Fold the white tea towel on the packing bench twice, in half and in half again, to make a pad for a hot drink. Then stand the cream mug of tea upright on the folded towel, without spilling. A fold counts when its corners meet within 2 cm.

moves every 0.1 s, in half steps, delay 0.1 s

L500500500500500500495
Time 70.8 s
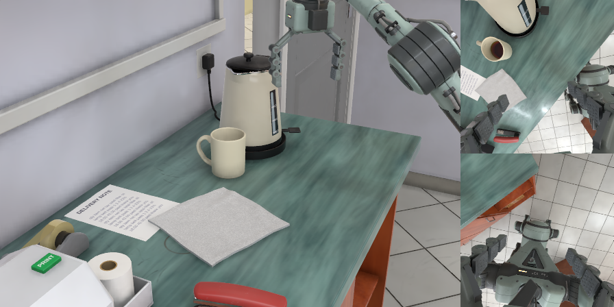C526 R652590541500600500595500531116e734550542 L537595526500600500595500531116e569561452

L496504493
L486512481500496500482
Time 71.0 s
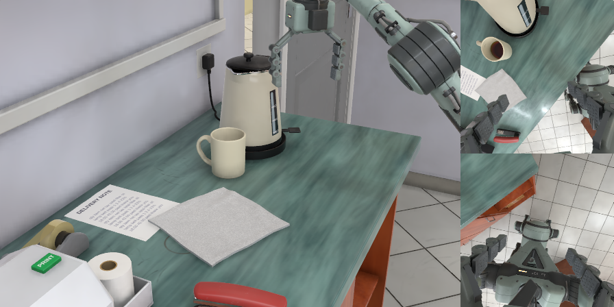C526 R652590541500600500595500531116e734550542 L537595526500600500595500531116e569561452

L473526462500494500500
L461538443501490497476
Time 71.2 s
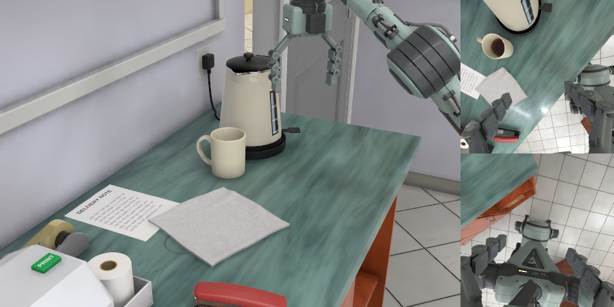C526 R652590541500600500595500531116e734550542 L534597523500600500594500533101e569562451

L450546428501488497500
L441552420500486500474e483546438
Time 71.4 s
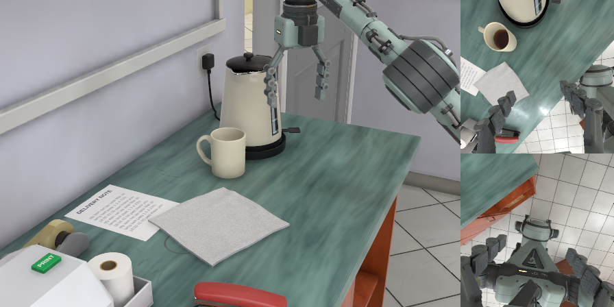C526 R652590541500600500595500531116e734550542 L530602516501600501593499537088e566566445

L440556416500486500500e495536443
L439556414499486498475e507524448
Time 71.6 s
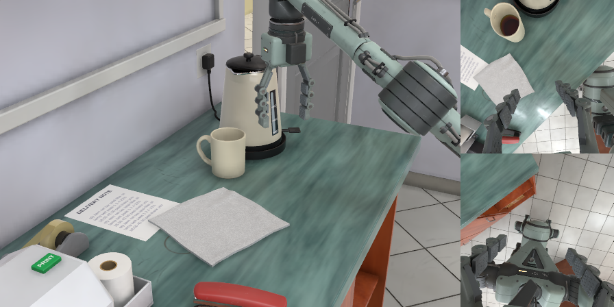C526 R651590541500600500595500531116e734550542 L525606509501600501591499540077e564572438

L439554414499484498500e505524455
L439554412499484498479e499532456
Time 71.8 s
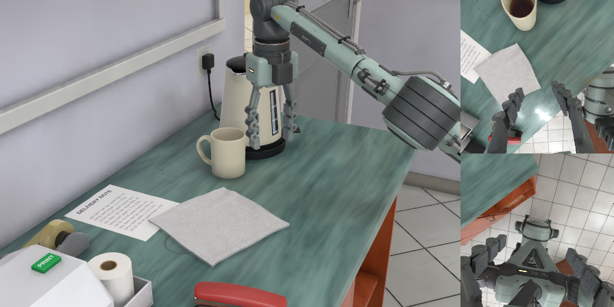C526 R652590541500600500595500531116e734551542 L516614498502600502588497547055e564575432

L439556412500486500500e498536461
L439556412498486501490e500532466
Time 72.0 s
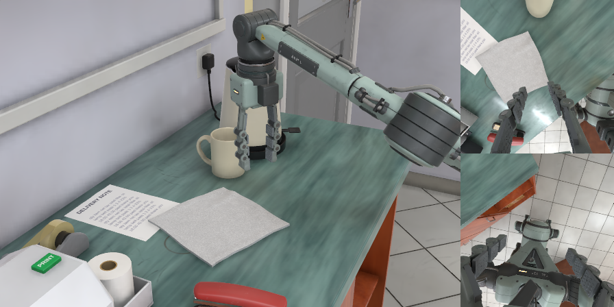C526 R651590541500600500595500531116e734550542 L509620488503600503586496552041e564579427

L439554412497484499500e499528475
L439554412497484499500e496526480
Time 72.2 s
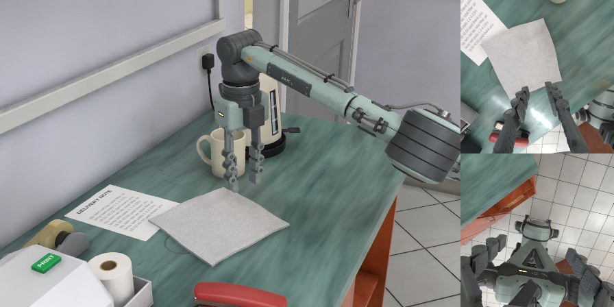C526 R652590541500600500595500531116e734551542 L503627479503600503583496556036e564583423

L443552417498486501500e495526485
L447548424500488500500e494522489
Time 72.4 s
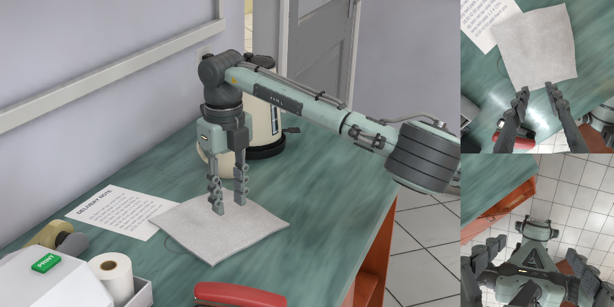C526 R651590541500600500595500531116e734550542 L496633470504600503579495561036e563586421

L457538438498490501500
L470524457498492501500
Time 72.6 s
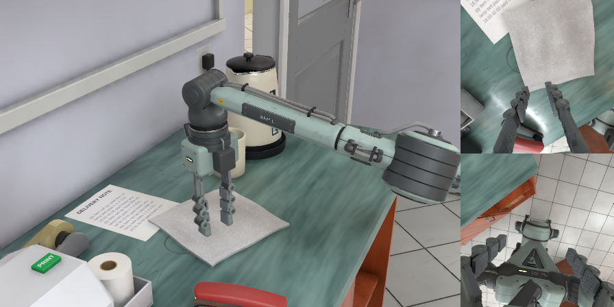C526 R651590541500600500595500531116e734551542 L491638462504600504576494564036e562589420

L484512476
hold
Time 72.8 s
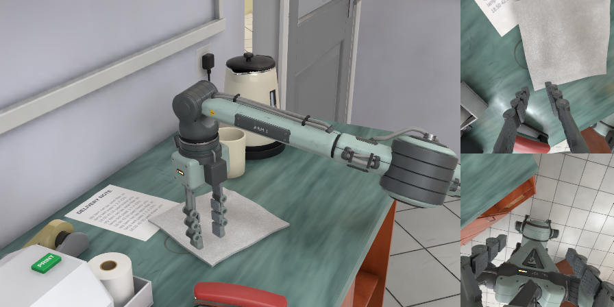C526 R651590541500600500595500531116e734550542 L488640458504600504575494566036e562591420

L499500498
hold
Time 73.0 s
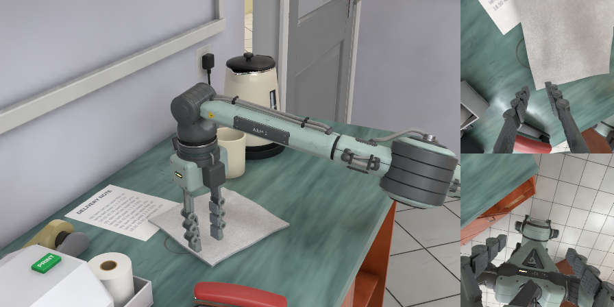C526 R652590541500600500595500531116e734550542 L488640458504600504575494566036e561591419

hold
L499508498
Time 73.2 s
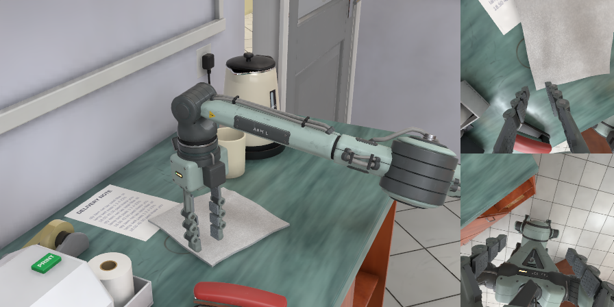C526 R652590541500600500595500531116e734550542 L488640458504600504575495566036e562591419

L499522498500498500500
L502534499
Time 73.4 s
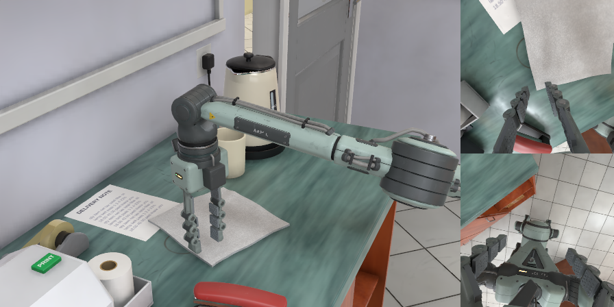C526 R652590541500600500595500531116e734550542 L488642457504600504575495566036e562591419

L502542499
L501538497
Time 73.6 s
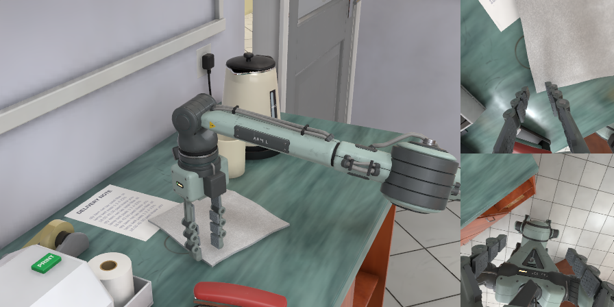C526 R651590541500600500595500531116e734550542 L488646457504600504574495567036e562592418

L499526498
L500512500
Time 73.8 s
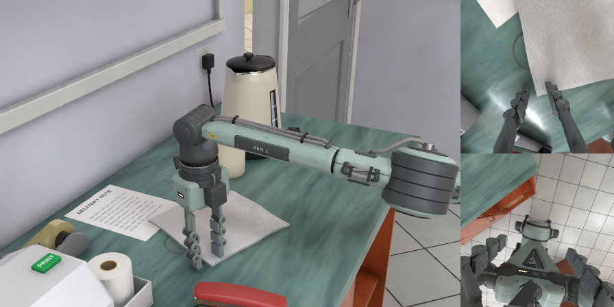C526 R651590541500600500595500531116e734550542 L488650457504600504574495567036e562593417

hold
hold
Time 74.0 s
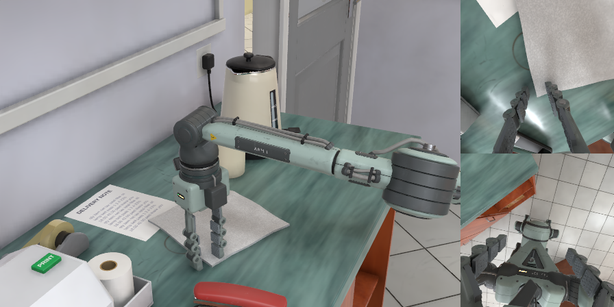C526 R652590541500600500595500531116e734550542 L488650457504600504574495567036e562594417

L503508501498500501490
L504506505498500501481
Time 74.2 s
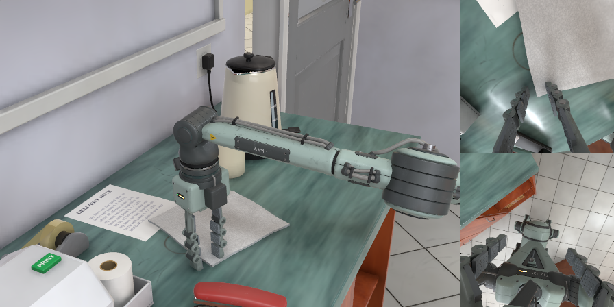C526 R652590541500600500595500531116e734550542 L488650457504600504574495567036e562594417

L506506506
L506506506499500498473
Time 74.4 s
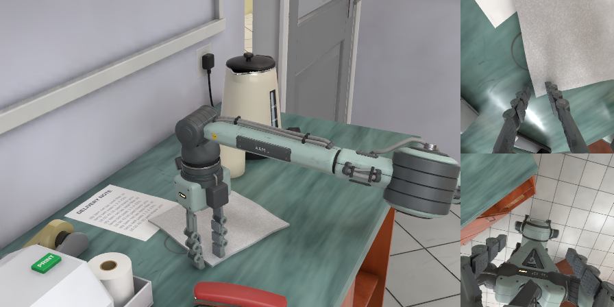C526 R652591541500600500595500531116e734550542 L488650458503600503574495567036e562593417

L506506506
L506506505500500500473
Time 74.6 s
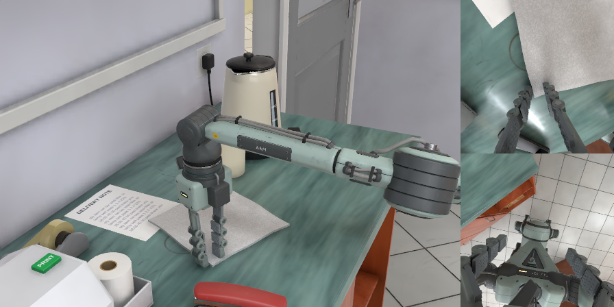C526 R652590541500600500595500531116e734550542 L489650458504600504574495567020e562593417

L504506505
L504504505
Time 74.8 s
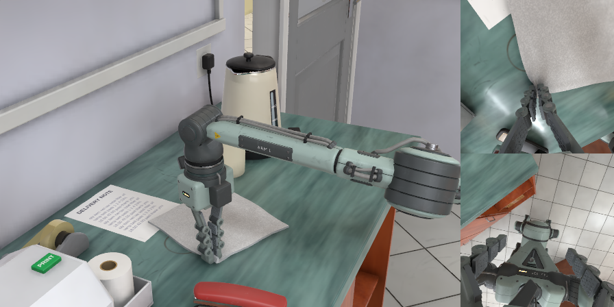C526 R652590541500600500595500531116e734550542 L490650459504600504574495567004e562593417

hold
hold
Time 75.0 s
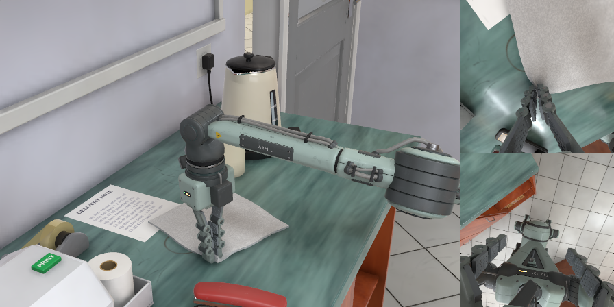C526 R652590541500600500595500531116e734550542 L490650459504600504574495567004e563593416

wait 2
L503498501
L503492503
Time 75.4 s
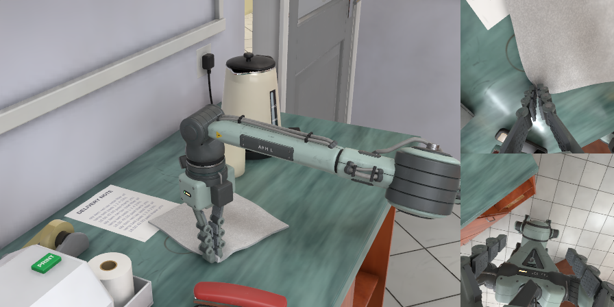C526 R652590541500600500595500531116e734550542 L490650459504600504574495567004e563593416

L509482508497502503500
L514472510495502506500
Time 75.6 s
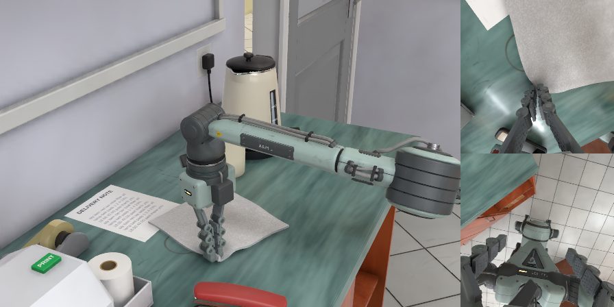C526 R651590541500600500595500531116e734550542 L491649460504600504574495567004e563593416

L519466515494500506500
L524466517492500507500e519470500
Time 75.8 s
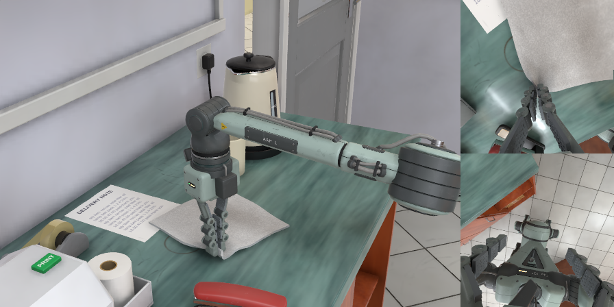C526 R652590541500600500595500531116e734550542 L492646461501600502575498567004e564591416

L522474516494500506500
L514482510495500506500
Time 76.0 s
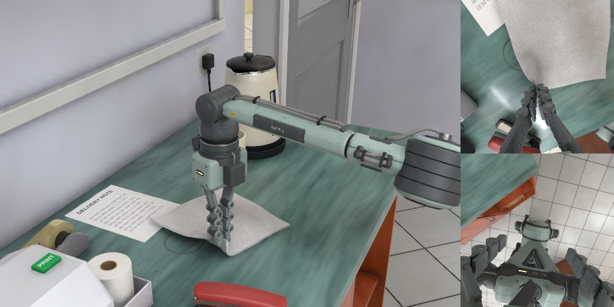C526 R651590541500600500595500531116e734550542 L495643463499600499575502567004e566588416

L506492505
hold
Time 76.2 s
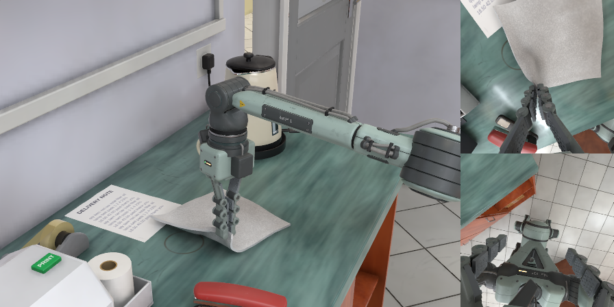C526 R652590541500600500595500531116e734550542 L496640464496600497575505566004e567586416

L500500500
hold
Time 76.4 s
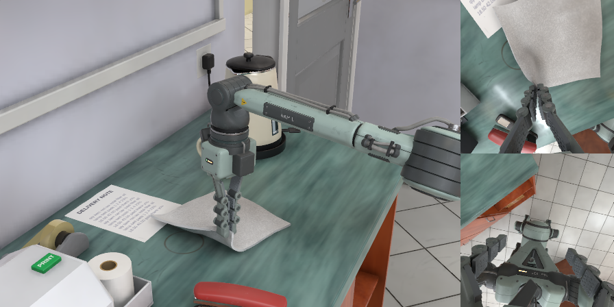C526 R652590541500600500595500531116e734550542 L497640464496600497575505567004e567586416

hold
L509494508497500503500
L519486515494500508500
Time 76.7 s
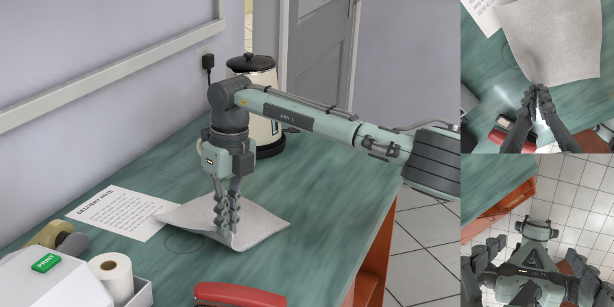C526 R651590541500600500595500531116e734550542 L497640464496600497574505567004e567586416

L533478525489500512500
L541478531488500514500
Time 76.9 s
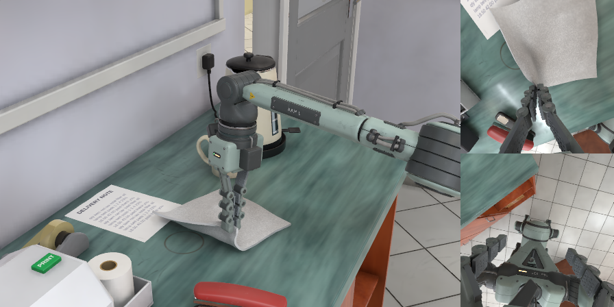C526 R652590541500600500595500531116e734550542 L500638466492599494574510566004e569584416

L545484536486500515500
L547490536484500516500
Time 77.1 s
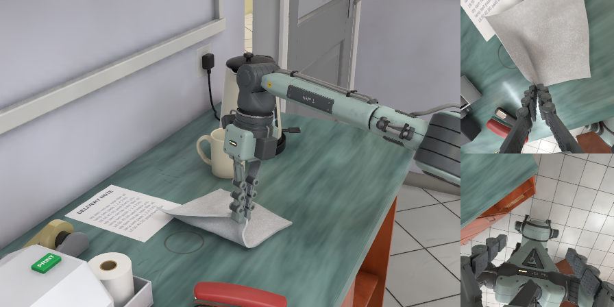C526 R652590541500600500595500531116e734550542 L504636470486598488573518566004e571581416

L547500537484500516500
L547508537486500515500e499494509
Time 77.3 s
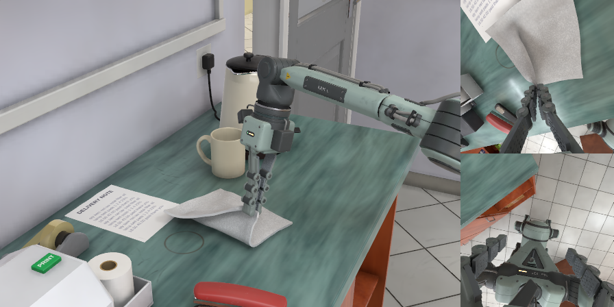C526 R651590541500600500595500531116e734550542 L510635474480596482572527564003e573577417

L547516536486500515500e490500509
L542524533488500514500
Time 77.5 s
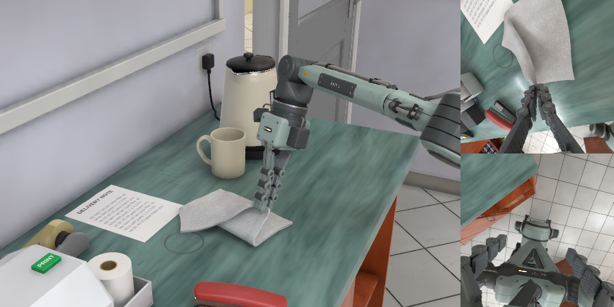C526 R652591541500600500595500531116e734551542 L515636478474594477570535563003e573576418

L536530528489500512500
L531534524490500509500
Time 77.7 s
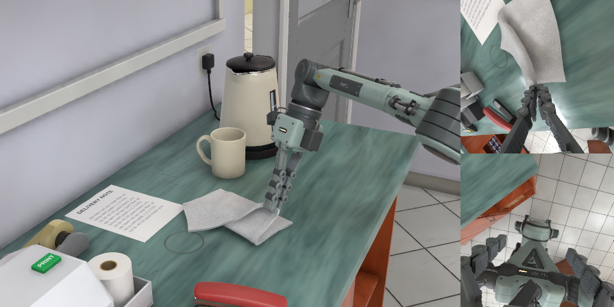C526 R652590541500600500595500531116e734550542 L520639482469591472568542561003e573575420

L525534519492500509500
L519530513494500506500
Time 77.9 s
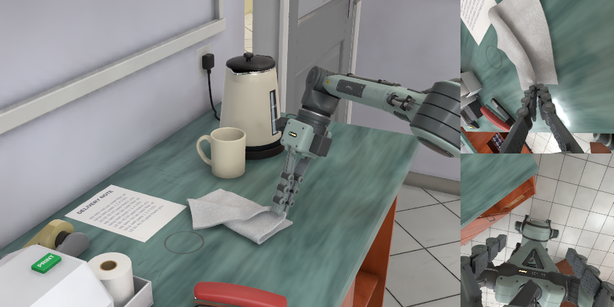C526 R651590541500600500595500531116e734550542 L523643484465589469566547559003e571574423

L513522508497500503500
L508516506499500503512
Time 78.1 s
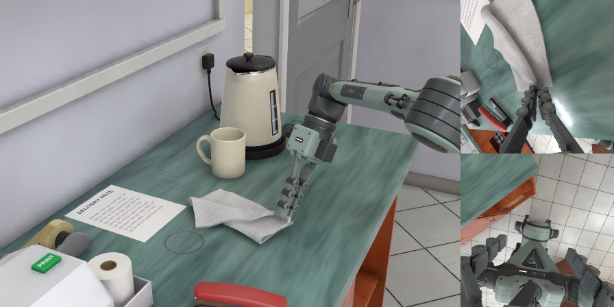C526 R652590541500600500595500531116e734550542 L525646485463587467565549558003e570573426

L506508505
L504500505500500500528
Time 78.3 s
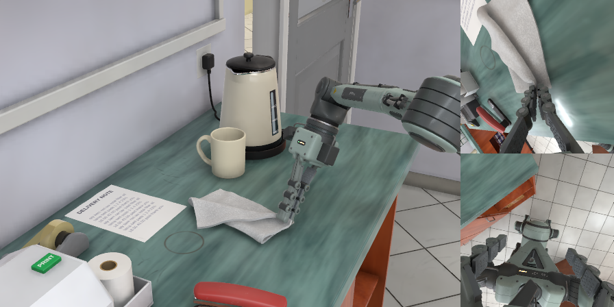C526 R652590541500600500595500531116e734550542 L526648486463587467564550558003e569573426

L504496505
L506496505
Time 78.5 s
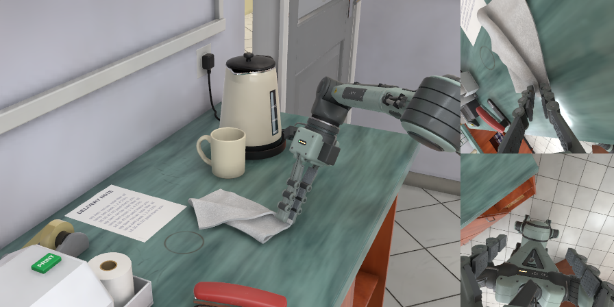C526 R652590541500600500595500531116e734550542 L526647487463587467564550558019e569573427

hold
hold
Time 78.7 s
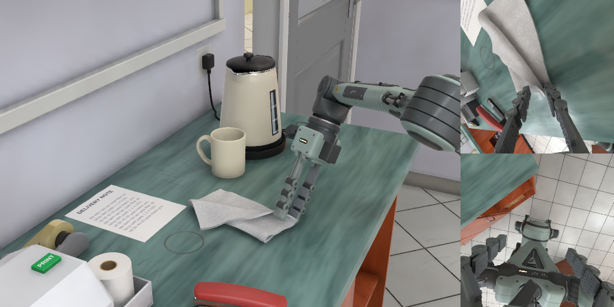C526 R652590541500600500595500531116e734550542 L527647487463587467564550558032e569573427

hold
L503492503
L506482505
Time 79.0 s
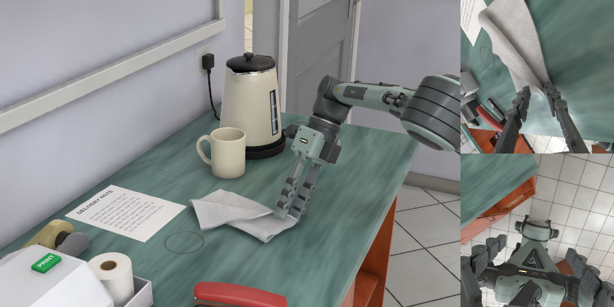C526 R652590541500600500595500531116e734550542 L527647487463587467564550558032e569573427

L506470506500498500500
L503462510503496501500
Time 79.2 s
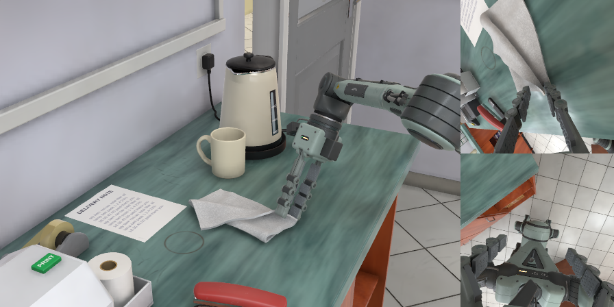C526 R652590541500600500595500531116e734550542 L527645488463587467564550558032e569572427

L487466506511486503500
L467474502520474504500
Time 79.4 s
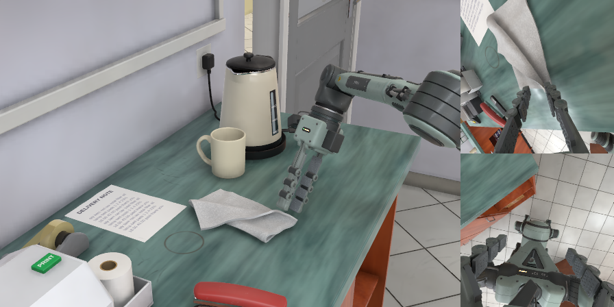C526 R652590541500600500595500531116e734550542 L528641489463587467563550559032e570571428

L444488497528462504500
L428500491535454504503
